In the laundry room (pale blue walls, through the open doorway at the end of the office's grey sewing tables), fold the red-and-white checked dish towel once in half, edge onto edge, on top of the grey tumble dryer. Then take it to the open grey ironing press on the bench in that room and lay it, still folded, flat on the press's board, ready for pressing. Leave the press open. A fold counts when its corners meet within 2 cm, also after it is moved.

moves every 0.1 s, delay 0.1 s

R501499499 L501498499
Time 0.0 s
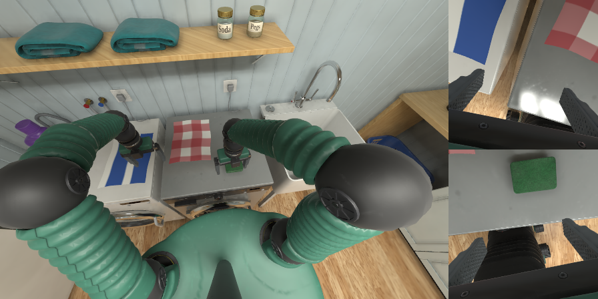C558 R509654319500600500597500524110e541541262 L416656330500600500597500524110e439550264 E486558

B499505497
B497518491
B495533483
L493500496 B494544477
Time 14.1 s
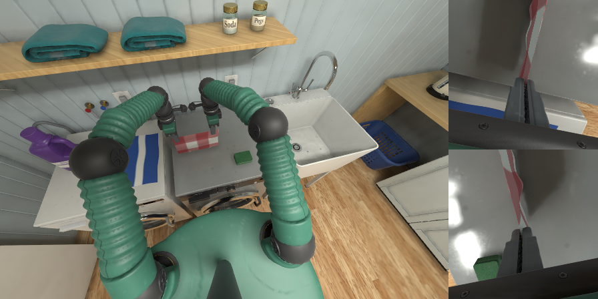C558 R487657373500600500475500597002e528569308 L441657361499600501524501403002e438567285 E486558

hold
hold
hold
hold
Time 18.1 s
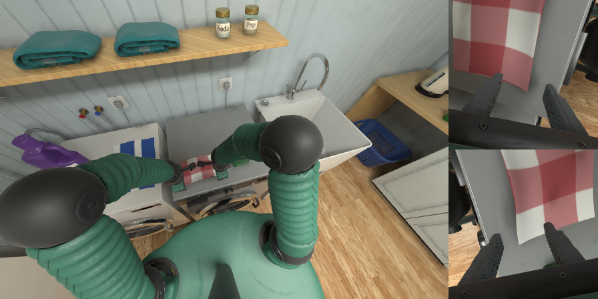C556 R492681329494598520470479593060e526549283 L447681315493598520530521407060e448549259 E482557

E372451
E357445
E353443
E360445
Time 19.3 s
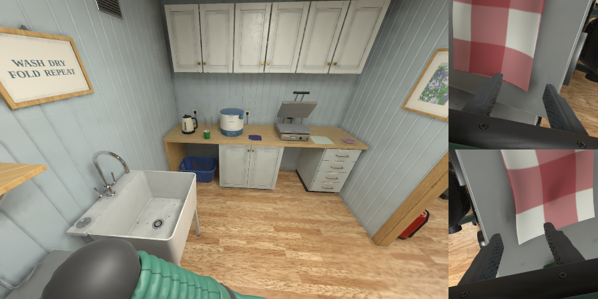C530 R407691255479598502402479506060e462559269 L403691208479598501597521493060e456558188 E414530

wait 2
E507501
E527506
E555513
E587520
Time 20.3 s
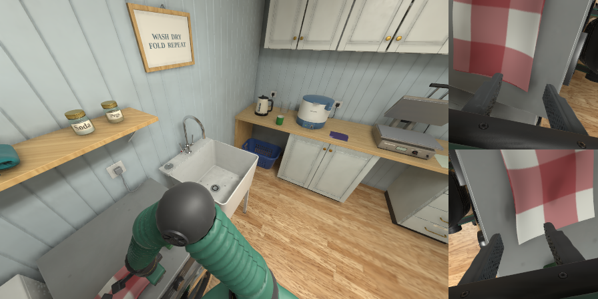C538 R437688302484598513421479558060e491556284 L409688264483598513578521442060e442555219 E447538

E652535
E640532
E619528
E592521
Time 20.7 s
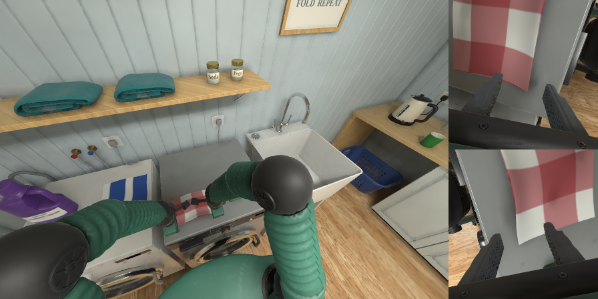C546 R496685327495598520474479594060e528553280 L450685314494598521526521406060e449552258 E485546

E559514
hold
hold
hold
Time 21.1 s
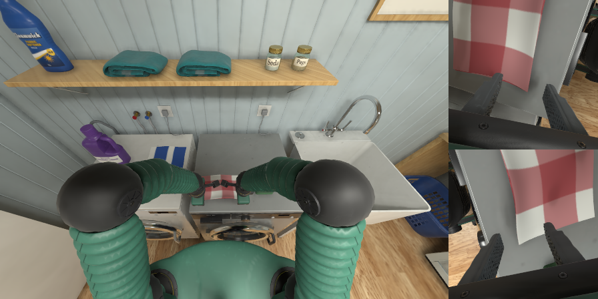C550 R521683326500598521499479598060e540551272 L474683325500598521501521402060e459551271 E500550

hold
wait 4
Le491501504
Le485502505
Le484502506
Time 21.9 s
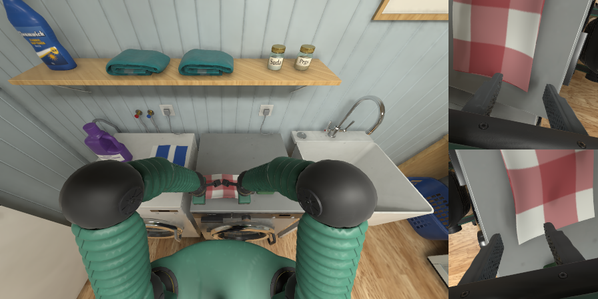C550 R522683325500598521499479598060e540551272 L475683325500598521500521402060e458551272 E500550

Le485502506
Le484503506
Re505501503
Re510501505
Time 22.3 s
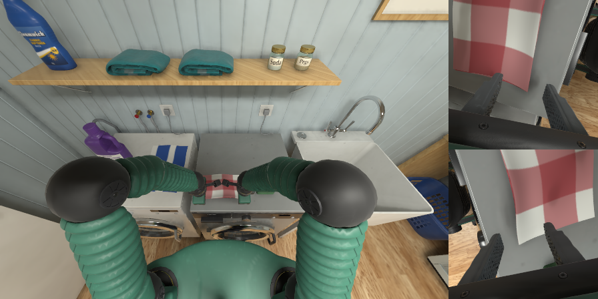C550 R522683325500598521499479598060e540551272 L475683325500598521500521402060e451552274 E500550

Re513502506
Re514502506
R498500500502500500492e508502505 L503500500502500500492
R490503502506500500500e489501501 L509502502506500500500
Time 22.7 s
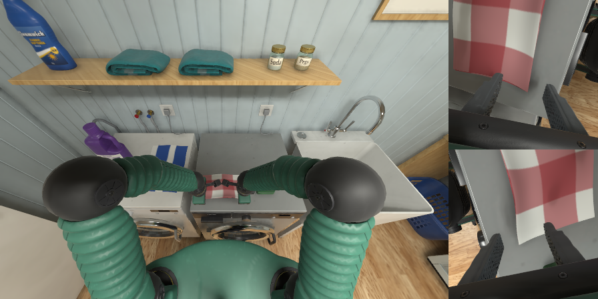C550 R522683325501598521499479598060e545552273 L475683325500598521500521402060e450552274 E500550

R483506503511500501500e469501495 L517505503510500500500e532500497
R482504502510500501500e466501492 L517504501510500500500e532501496
R489501499505500501500e480501494 L510501499e513501499
Re494500498 Le495501503
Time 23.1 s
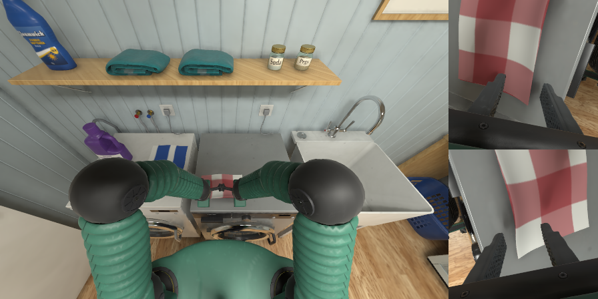C550 R516686327500595532499468595052e536552272 L480686327500595532500532405052e461552273 E500550

L500499500e488502506
Le488502506
Re506500504
Re512501507
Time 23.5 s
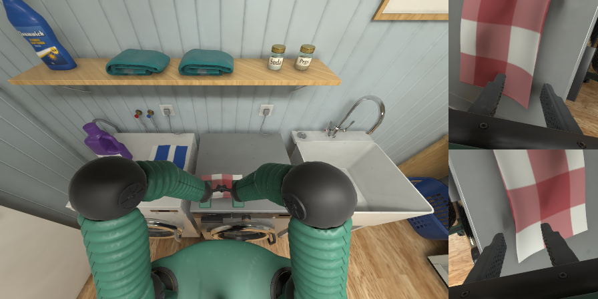C550 R516686327500594533500467594052e535552271 L481686327500594533500533406052e458552275 E500550

Re514501508
Re515502508
R501499499500500500494e516503509 L500499499500500500494
R499502499504501500500e503504507 L501502498503500500500e504502503
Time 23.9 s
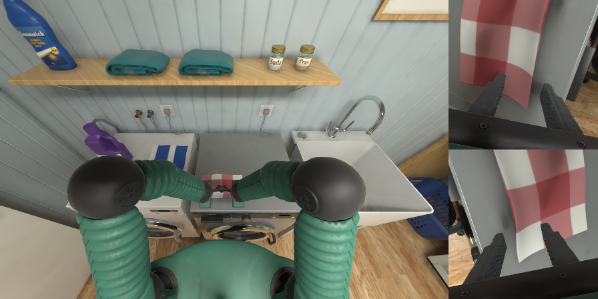C550 R516686327500594533500467594052e540553274 L481686327500594533500533406052e457552275 E500550

R495507497508500500500e488505505 L504507497508500501500e510505507
R491510496510500500493e484508508 L508510497510500500500e510509513
R492510498507500501500e490510512 L509510499507500499500e505511516
R495510502503500501489 L506510502503500499482e501511516
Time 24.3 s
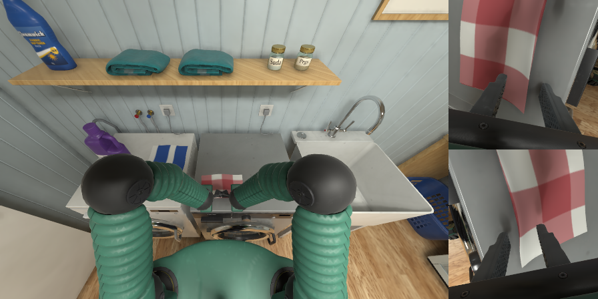C550 R514689326500591542500458591039e538555278 L482689326499591541500541409046e460554278 E500550

R498508505 L502507505e500508512
R500504506500500500490 L500504506500500500486e500505507
R503502504496500499500 L497503504496500500500e503502502
R505503503490500499496 L495503502491500500496e507500498
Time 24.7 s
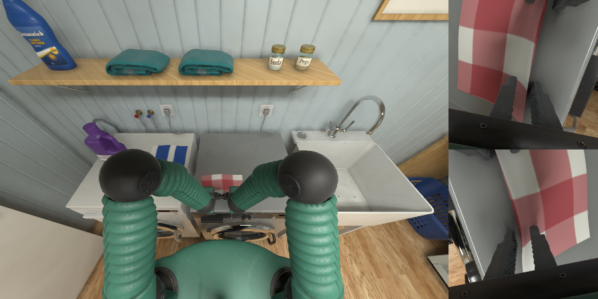C550 R513693328500590544500456590018e537558281 L484692328500590543500543410018e461558283 E500550

R509502502488500500500e500500500 L491502501488500500500e506499497
R512501503489500501500e516502507 L487501503488500500500e493501502
R515501502488500500500e532506514 L486500503488500500500e475504510
R516501500487500500500 L486501500488500499500
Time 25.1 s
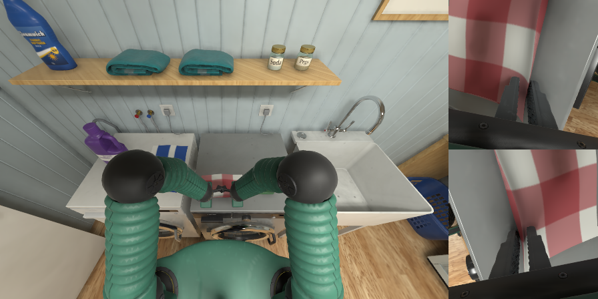C550 R516694330500595530500470595014e538558283 L480694329499596529500529404014e461558283 E500550

R512501498489499501487 L489501497489500499486
R505500497493499501500 L494500497492500499500
R501500497496500500500 L498499497496501500500
hold
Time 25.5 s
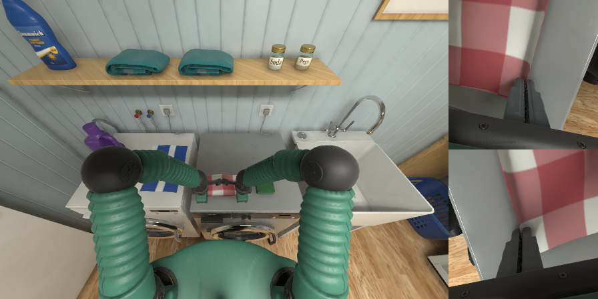C550 R521694329499599515500485599002e551562287 L476694329500599515501515401002e448561287 E500550

hold
hold
R502492504 L499492504
R502483509502500499500 L499484509502500500500
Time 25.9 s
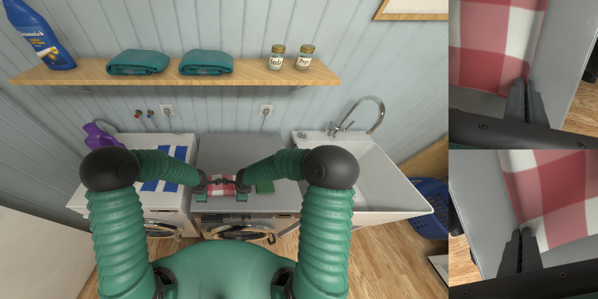C550 R521695330499599514500486599002e552562288 L476694329501599514500514401002e447561288 E500550

R502473516504500499500 L499474516504500501500
R502466520506500500500 L500466521506500501500
R503462523509500500500 L500462523508500501500
R504462524510500499500 L500462524510500500500
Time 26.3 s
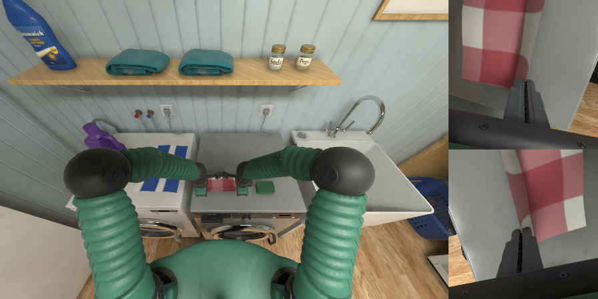C550 R521685336499598518500482598002e555559284 L476685336501598518500518402002e445558283 E500550

R504462524511500499500 L500462525511500500500
R504461525512501499500 L500461526512500501500
R504461526514501500500 L501461526514500501500
R505460526515501500500 L501461525515500501500
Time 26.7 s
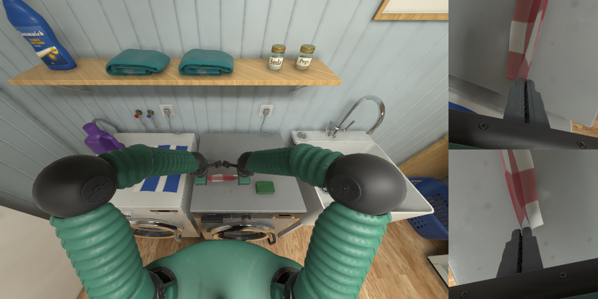C550 R522669346500594533500467594002e554553275 L477669347501594533500533406002e446552275 E500550

R505460525516500499500 L501460525516500501500
R505460525516500499500 L501460526516500501500
R505459525517501499500 L500460526517500501500
R506459526518501499500 L500459526518499501500
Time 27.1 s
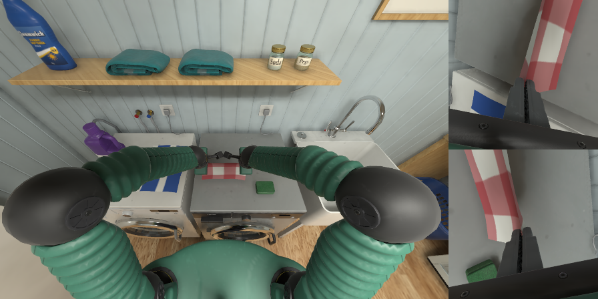C550 R523654357499585552500448585002e551548266 L478654358501585552499552415002e449548266 E500550

R507459526519501499500 L500458526519499500500
R507459524519501500500 L501459525519500500500
R506461522518501500500 L500462522518500501500
R506465519517501499500 L500466519517499501500
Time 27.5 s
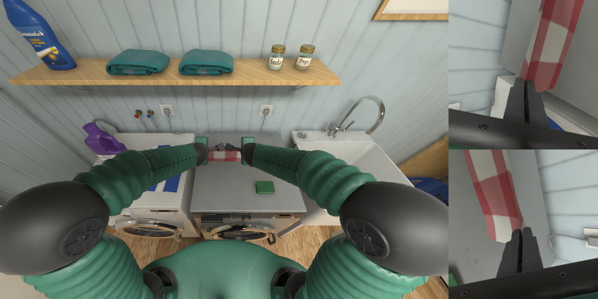C550 R525637368500569572501428569002e548546259 L479637369502569572499572431002e453546260 E500550

R505473515513502499500 L499473515513499500500
R504480510510501500500 L499480511510499500500
R503488505 L498488506
hold
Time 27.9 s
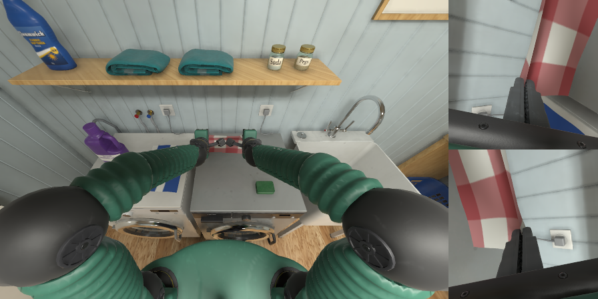C550 R526627375500555584501416555002e548545257 L480627376502555584499584445002e454545258 E500550

hold
hold
hold
hold
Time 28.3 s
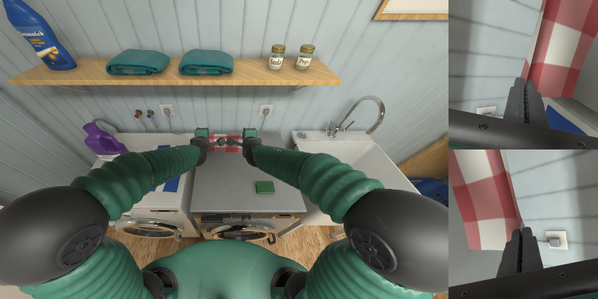C550 R526626376500553585501415553002e548545257 L481626376502553585500585447002e454545259 E500550

hold
B500499499
B498495495
B495489490
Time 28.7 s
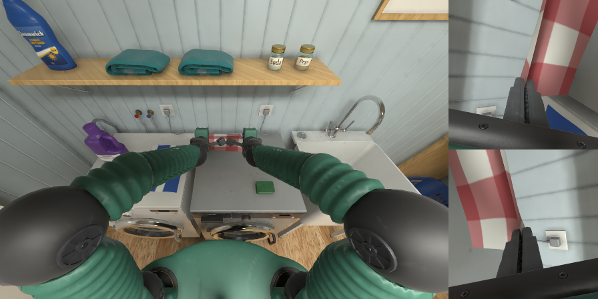C550 R526626376500553585501415553002e548545257 L481626376502553585500585447002e454545259 E500550

B493482485
B490475479
B487469473
L503498498 B485464469
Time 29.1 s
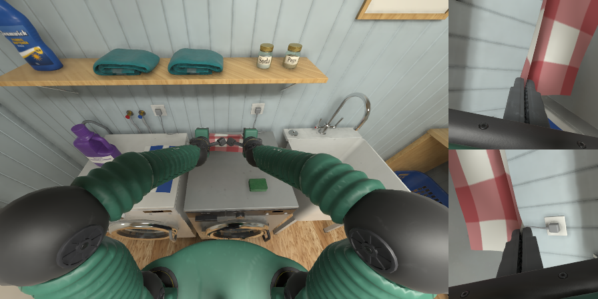C550 R527625375501553585500415553002e550545256 L482626376502553585500585447002e457545258 E500550

R507499498501501500500 B483459464
B481454460
B479450456
B477446453
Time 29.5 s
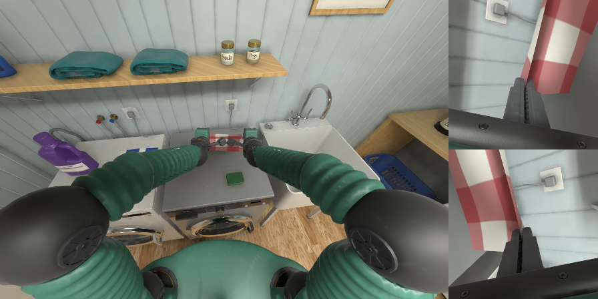C550 R527626375500553585501415553002e549545256 L482626376502553585500585447002e456545258 E500550

R504498497 B475443450
B474440447
B473438445
B472437444
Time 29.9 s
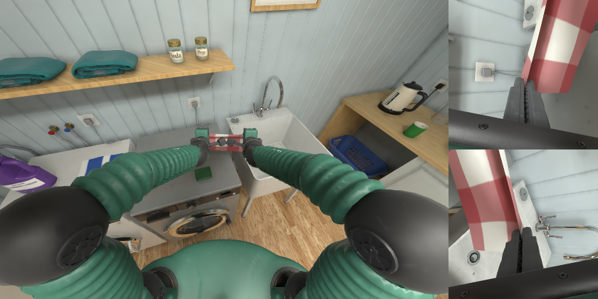C550 R526626375500553585501415553002e548545256 L481626376502553585500585447002e455545258 E500550

B471436444
B471436444
B472436444
B473437444
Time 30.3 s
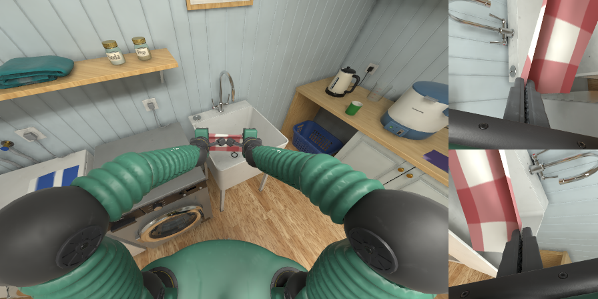C550 R526626375500553585501415553002e548545256 L480626376502553585500585447002e454545258 E500550

B473439446
R502499499 B474442448
B476444451
B478447454
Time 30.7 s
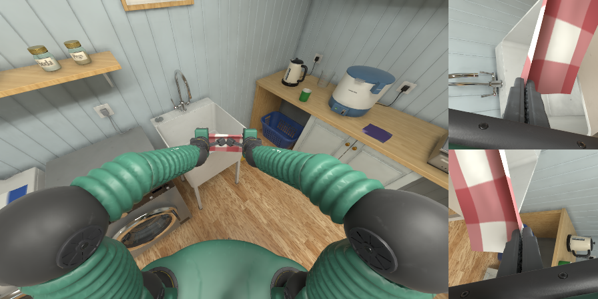C550 R526626375500553585501415553002e547545256 L480626376502553585499585447002e453545258 E500550

B479452457
B481456461
B484461466
B486466471
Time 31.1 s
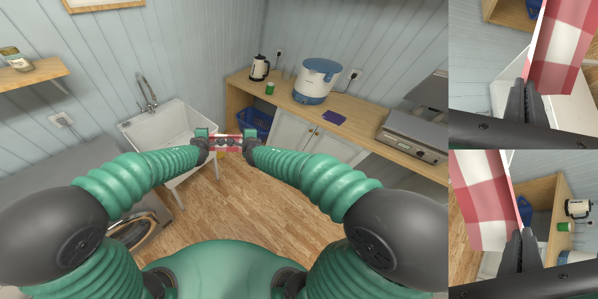C550 R525626376500553585501415553002e546545257 L480626376502553585499585447002e452545258 E500550

B488472475
B491478481
B494484486
B496490492
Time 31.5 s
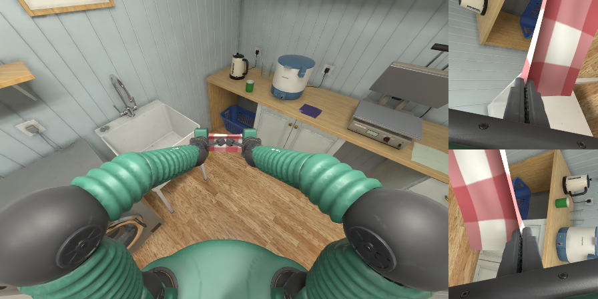C550 R525626376500553585501415553002e546545257 L479625377502553585499585447002e452545259 E500550

B499496497
B503498498
B507496496
B511492494
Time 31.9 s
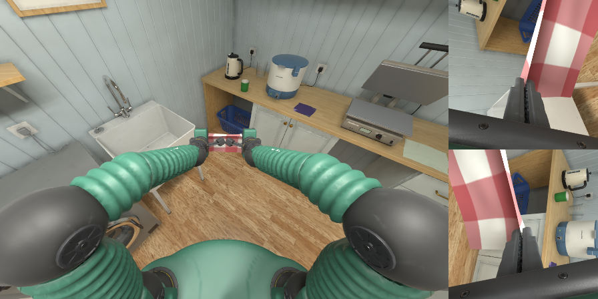C550 R525625376500553585501415553002e547545258 L480625377502553585499585447002e453545259 E500550

B516488492
B521485490
B525482487
B528479485
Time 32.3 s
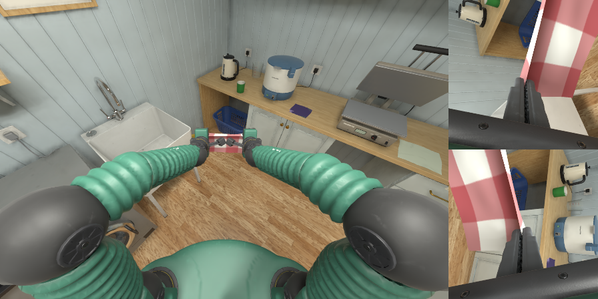C550 R526625376501553585501415553002e549545258 L481625377502553585500585447002e455545259 E500550

B532476483
B536473481
B539471479
B542469477
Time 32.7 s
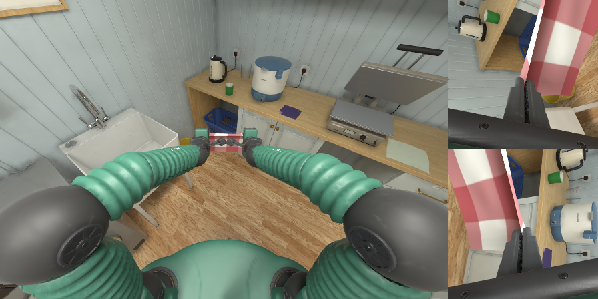C550 R526625376500553585501415553002e549545257 L481625377502553585500585447002e455545259 E500550

B545466476
B547463475
B550462473
B552461472
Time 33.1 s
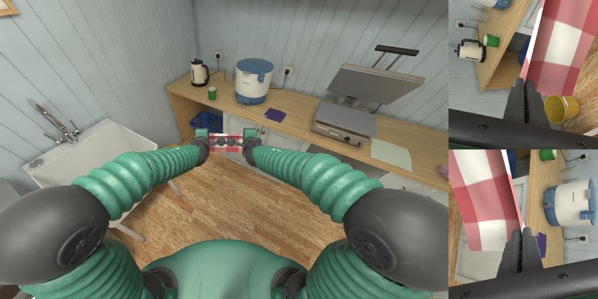C550 R527625376500553585501415553002e549545257 L481626376502553585500585447002e455545259 E500550

B553459471
B555458470
B556457470
B557456470
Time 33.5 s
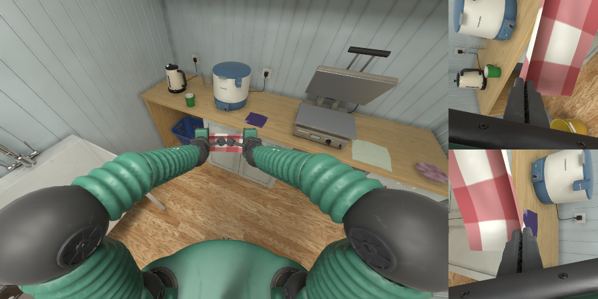C550 R526625376500553585501415553002e549545257 L481626376502553585500585447002e455545259 E500550

B557456469
B557457469
B556457469
B556457470
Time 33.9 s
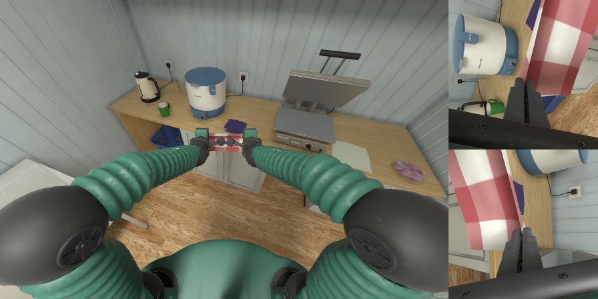C550 R526626376500553585501415553002e548545256 L481626376502553585500585447002e454545258 E500550

B555458470
B553459471
B551460472
B550462473
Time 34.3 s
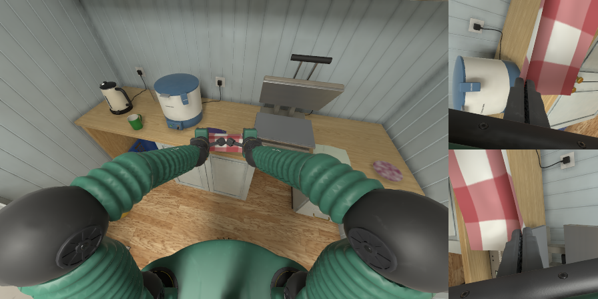C550 R526626375500553585501415553002e548545256 L481626376502553584500585447002e454545258 E500550

B548464474
B545466476
B542468478
B539471479
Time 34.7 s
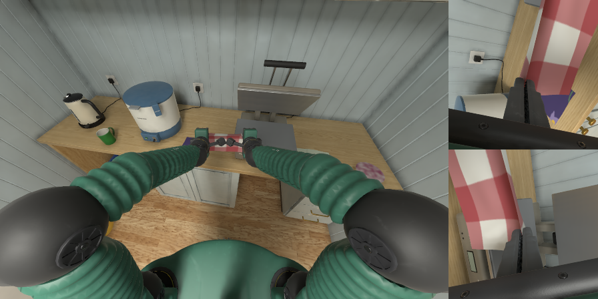C550 R526626375500553585501415553002e547545256 L480626376502553584500585447002e454545258 E500550

B536473481
B532476483
B528479485
B524482487
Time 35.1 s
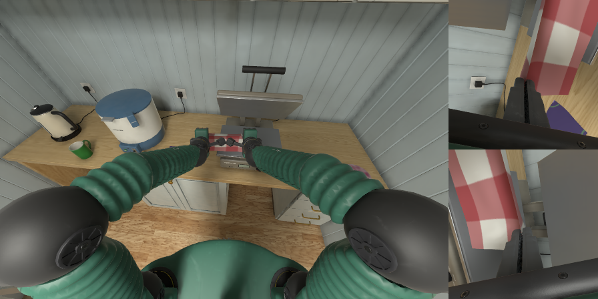C550 R526626375500553585501415553002e547545256 L480626376502553584500585447002e453545258 E500550

B520485489
B516488491
B512492494
B507495496
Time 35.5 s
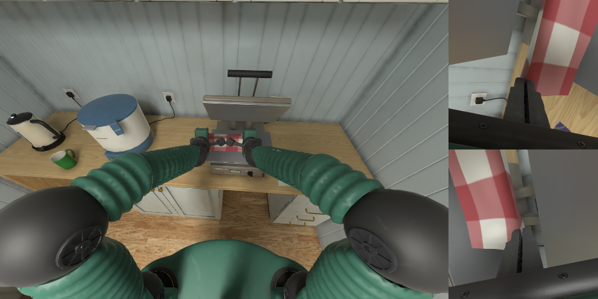C550 R526626375500553585501415553002e547545256 L480626376502553585499585447002e453545258 E500550

hold
hold
hold
hold
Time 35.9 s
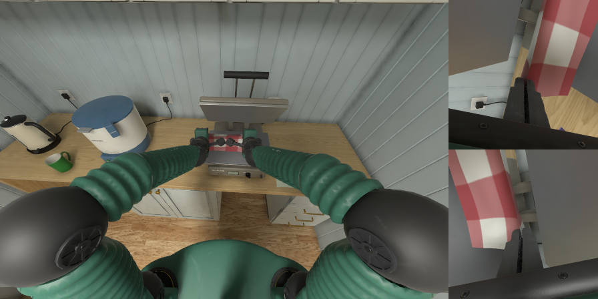C550 R526626375500553585501415553002e547545256 L480626376502553585499585447002e453545258 E500550

hold
hold
hold
hold
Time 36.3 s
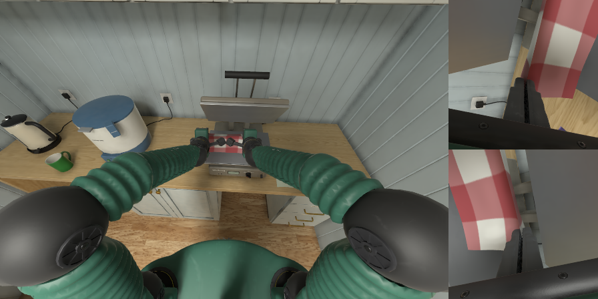C550 R526626376500553585501415553002e548545257 L481626376502553585500585447002e454545258 E500550

hold
hold
R500499499500500500500 L500499499500500500500
hold
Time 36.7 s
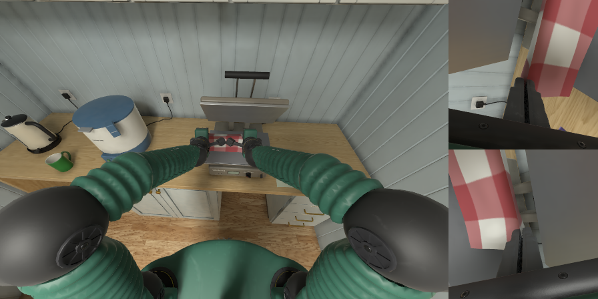C550 R526626376500553585501415553002e548545257 L481626376502553585500585447002e454545259 E500550

hold
hold
hold
hold
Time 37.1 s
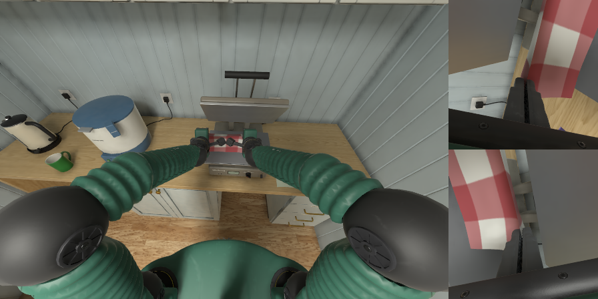C550 R526626376500553585501415553002e548545257 L481626376502553585500585447002e454545259 E500550

hold
hold
hold
hold
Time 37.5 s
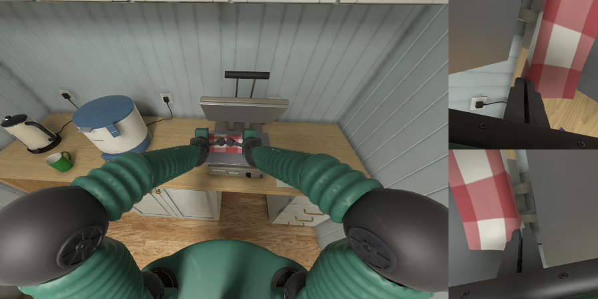C550 R526626376500553585501415553002e548545257 L481626376502553585500585447002e454545259 E500550

hold
hold
hold
hold
